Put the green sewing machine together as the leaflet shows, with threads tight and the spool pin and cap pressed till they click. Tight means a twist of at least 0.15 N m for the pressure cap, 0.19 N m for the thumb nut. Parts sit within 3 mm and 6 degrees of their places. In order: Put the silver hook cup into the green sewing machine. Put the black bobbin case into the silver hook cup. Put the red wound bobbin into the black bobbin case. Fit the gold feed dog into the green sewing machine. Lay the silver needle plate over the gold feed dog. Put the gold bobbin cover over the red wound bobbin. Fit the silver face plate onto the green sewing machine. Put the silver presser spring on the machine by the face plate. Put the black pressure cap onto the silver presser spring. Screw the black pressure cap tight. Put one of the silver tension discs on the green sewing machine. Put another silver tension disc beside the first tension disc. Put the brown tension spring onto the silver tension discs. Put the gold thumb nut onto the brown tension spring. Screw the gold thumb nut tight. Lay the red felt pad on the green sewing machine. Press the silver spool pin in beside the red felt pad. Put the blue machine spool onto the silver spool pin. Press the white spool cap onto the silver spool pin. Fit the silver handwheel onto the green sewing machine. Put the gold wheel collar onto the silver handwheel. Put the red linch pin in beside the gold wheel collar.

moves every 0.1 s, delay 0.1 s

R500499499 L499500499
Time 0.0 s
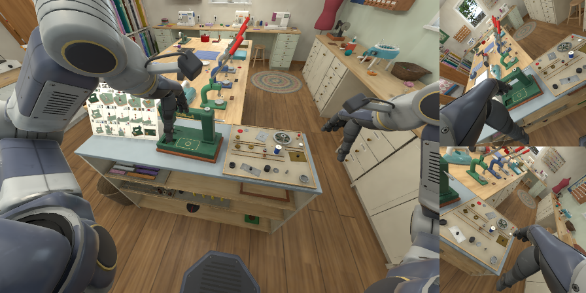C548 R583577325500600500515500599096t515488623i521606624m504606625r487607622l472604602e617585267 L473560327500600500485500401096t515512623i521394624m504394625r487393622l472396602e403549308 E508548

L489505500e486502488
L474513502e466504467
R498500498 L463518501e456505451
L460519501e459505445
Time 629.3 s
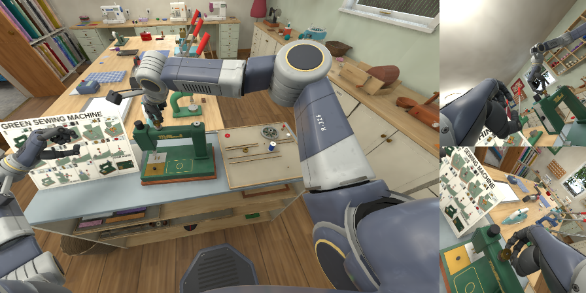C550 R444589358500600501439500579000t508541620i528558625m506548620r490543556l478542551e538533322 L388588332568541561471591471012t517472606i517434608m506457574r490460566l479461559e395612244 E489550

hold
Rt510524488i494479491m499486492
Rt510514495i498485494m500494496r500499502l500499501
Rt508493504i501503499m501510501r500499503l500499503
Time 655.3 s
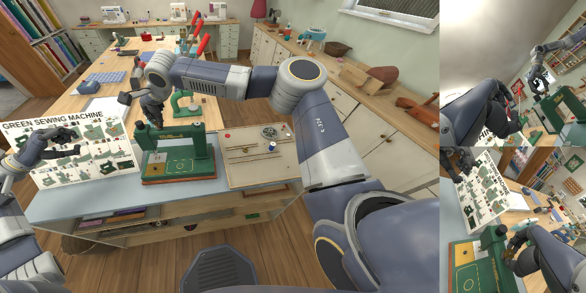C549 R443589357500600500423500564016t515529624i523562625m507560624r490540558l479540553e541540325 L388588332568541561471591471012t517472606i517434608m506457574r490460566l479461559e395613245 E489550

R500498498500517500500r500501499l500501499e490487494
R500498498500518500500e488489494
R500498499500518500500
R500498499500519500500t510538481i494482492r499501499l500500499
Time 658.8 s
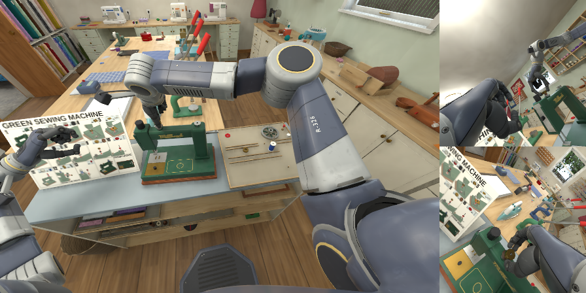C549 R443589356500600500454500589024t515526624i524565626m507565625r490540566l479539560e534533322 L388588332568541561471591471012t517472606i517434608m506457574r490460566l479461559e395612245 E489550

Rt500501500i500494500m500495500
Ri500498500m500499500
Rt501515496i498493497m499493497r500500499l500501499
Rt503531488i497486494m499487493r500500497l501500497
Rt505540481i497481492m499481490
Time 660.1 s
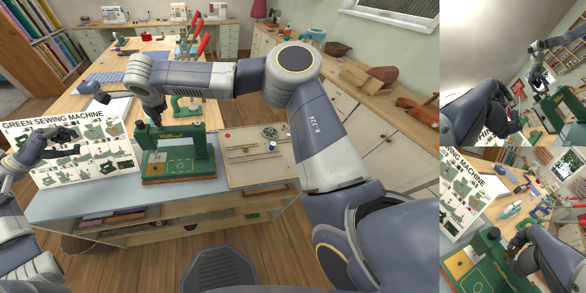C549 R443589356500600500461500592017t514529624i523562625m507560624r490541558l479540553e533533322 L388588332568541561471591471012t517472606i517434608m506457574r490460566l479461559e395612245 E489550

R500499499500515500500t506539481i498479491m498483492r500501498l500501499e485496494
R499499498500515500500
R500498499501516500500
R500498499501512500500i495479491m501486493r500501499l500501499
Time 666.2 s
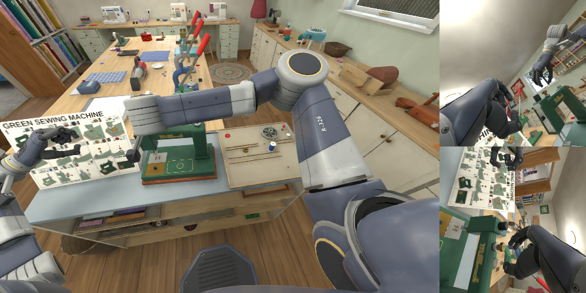C549 R448581350515573567408486537036t515521624i524572625m506572625r490540566l479539560e540537325 L388588332568541561471591471012t517472606i517434608m506457574r490460566l479461559e396613245 E489550

R503504495511488498500
R503504496511488498500
R503504496511488498500
R503504497511488499500
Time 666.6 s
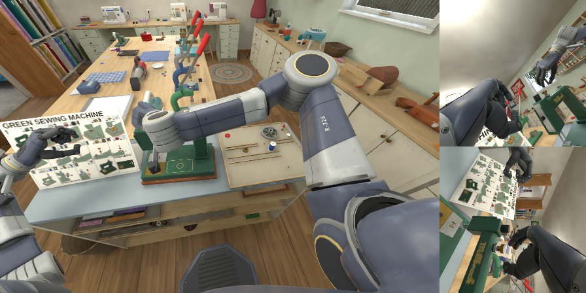C549 R448583349504560580403485516036t515521624i524572625m506572625r490540566l479539560e545537325 L388588332568541561471591471012t517472606i517434608m506457574r490460566l479461559e395613245 E489550

R503504496511488499500e512502501
R503504496511488498500
R503503496511488498500
R503504496510488499500
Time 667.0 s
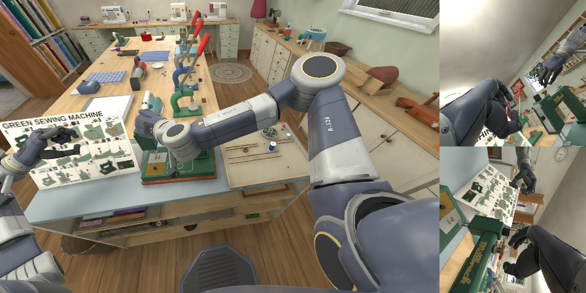C549 R448584347488544589401487493036t515521624i524572625m506572625r490540566l479539560e552539326 L388588332568541561471591471012t517472606i517434608m506457574r490460566l479461559e395612245 E489550

R504504497510488499500
R504504497511488498500
R503503497511488498500
R503503497510489499500
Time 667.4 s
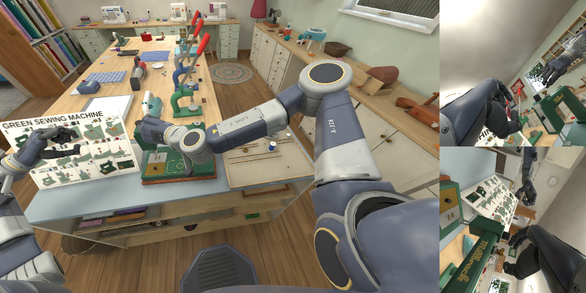C549 R448585347474532591403491476036t515521624i524572625m506572625r490540566l479539560e557542326 L388588332568541561471591471012t517472606i517434608m506457574r490460566l479461559e395612245 E489550

R502503497509490499500
R502503498507492499500
R502501499505494499500
R502500499503497500500e503501499
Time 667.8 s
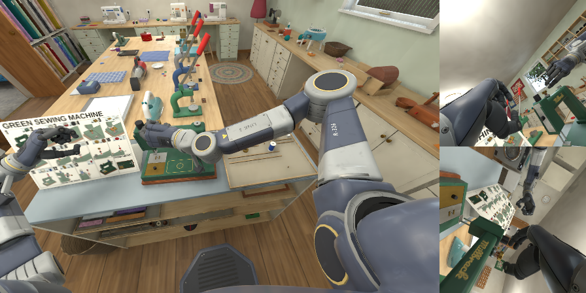C549 R448586345461520590408497461036t515521624i524572625m506572625r490540566l479539560e563547327 L388588332568541561471591471012t517472606i517434608m506457574r490460566l479461559e395612245 E489550

R501500499502498500500e501500500
hold
hold
hold
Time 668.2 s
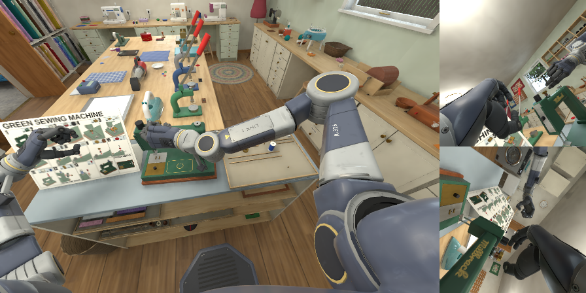C549 R448587346458517589410499457036t515521624i524572625m506572625r490540566l479539560e564548326 L388588332568541561471591471012t517472606i517434608m506457574r490460566l479461559e395612245 E489550

hold
hold
Rt500497500i500505501m500496498
Rt499487502i497516502m499483487
Rt500475500i494526500m499474469
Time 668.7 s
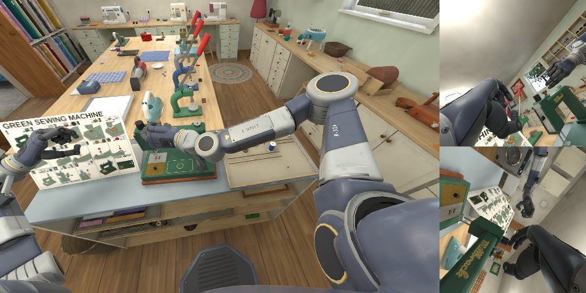C549 R448587346458517589410499457038t515520625i524575626m506570624r490540566l479539560e564548326 L388588332568541561471591471012t517472606i517434608m506457574r490460566l479461559e395613245 E489550

Rt500472498i493526498m500477460
Rt500479497i494518496m501488467
Rt500489498
Rm501498493
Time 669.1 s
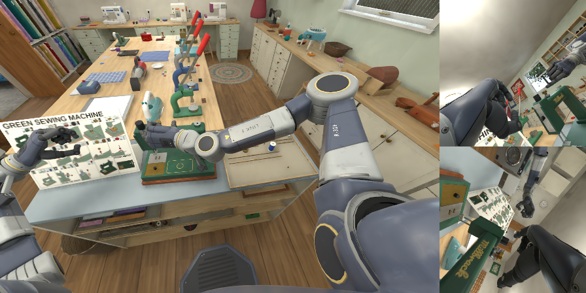C549 R448587346458517589410499457069t515490624i516604624m506543581r490540566l479539560e564548326 L388588332568541561471591471012t517472606i517434608m506457574r490460566l479461559e395613245 E489550

Ri500501500m500500495
Ri500498501m500501496
R501500500t500508501i500484502
R500500501t500511502i500489502
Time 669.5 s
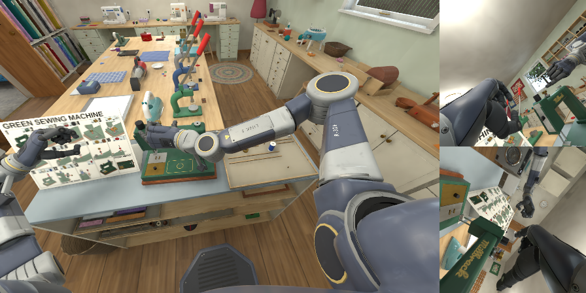C549 R448587346458517589410499457067t515490624i515601625m506543574r490540566l479539560e564548327 L388588332568541561471591471012t517472606i517434608m506457574r490460566l479461559e395613245 E489550

R499501504t500513501i500488500
R498503506t500512500i500490500
R497503507t500510500i500489500
R497503508t500510500i500488500
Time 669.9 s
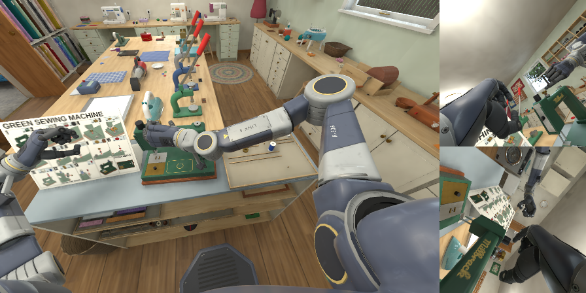C549 R447588349458517589410499457043t515506625i515585626m506543574r490540566l479539560e563550327 L388588332568541561471591471012t517472606i517434608m506457574r490460566l479461559e395613245 E489550

R497502508t500511500i500489500
R498502508t500510500i500495500
R498502508t500509500i500495500
R497502508t501508499i501488498m500500499r500500499l500500499
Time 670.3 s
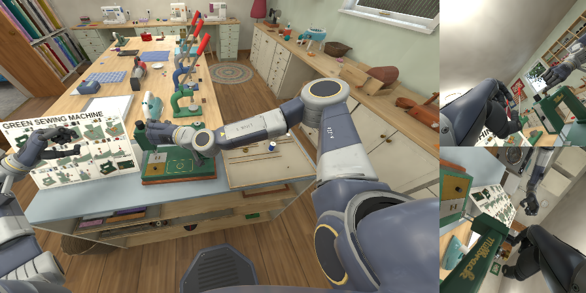C549 R445589352458517589410499457028t515516625i515576626m506543574r490540566l479539560e563551327 L388588332568541561471591471012t517472606i517434608m506457574r490460566l479461559e395613245 E489550

R498501506t500501500i500498500m500501500r500500501l500501500
R499501503t501508499i501492499m500500499r499500500
R500500501t500499500i499505501m500500501r500500501l500500501
hold
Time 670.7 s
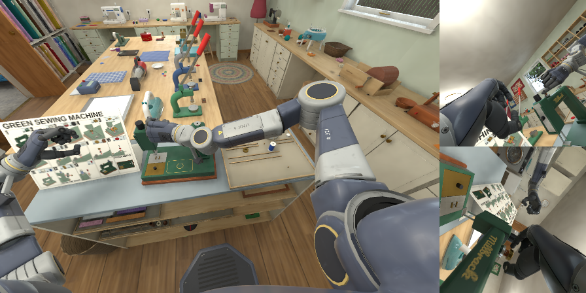C549 R444590355458517589410499457017t516524624i516568625m506544574r490540566l479539560e562553328 L388588332568541561471591471012t517472606i517434608m506457574r490460566l479461559e395613245 E489550

R501499499
hold
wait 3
R502499498
R502499497
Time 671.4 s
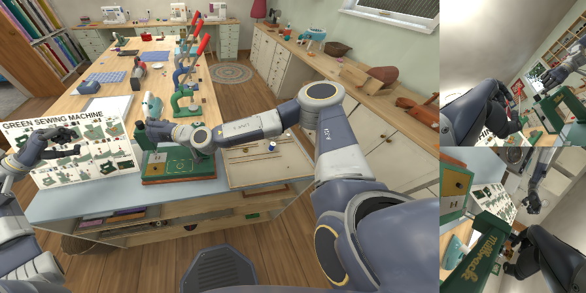C549 R444590355458517589410499457023t515520624i515573626m506544575r490540566l479539560e562553328 L388588332568541561471591471012t517472606i517434608m506457574r490460566l479461559e395613245 E489550

hold
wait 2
Rt500505500i500494500
hold
Rt500505500i500494500
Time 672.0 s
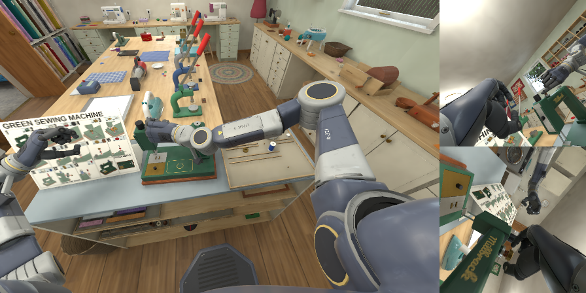C549 R444590354458517589410499457022t515521624i515572626m506544575r490540566l479539560e562553328 L388588332568541561471591471012t517472606i517434608m506457574r490460566l479461559e395613245 E489550

Rt500504500i500493500
Rt500504500i500494500
Rt500499500i501493500
Rt500501500i500497499
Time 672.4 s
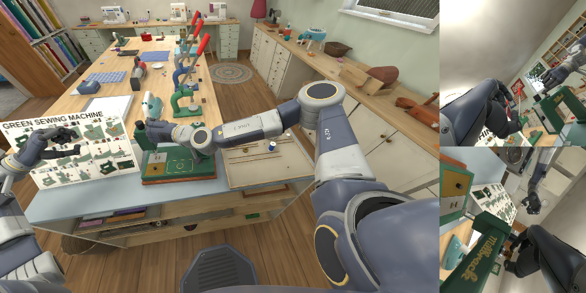C549 R444590354458517589410499457013t515526624i515564626m506544575r490540566l479539560e562553328 L388588332568541561471591471012t517472606i517434608m506457574r490460566l479461559e395613245 E489550

Rt501515496i502484495m500500498r500500498l500500498
Rt503529490i505473488m500500497r500500497
Rt504537484i507466482l501500497
Rt504536485m500500497r500500497l501501497
Ri507466482m500500497r500500497
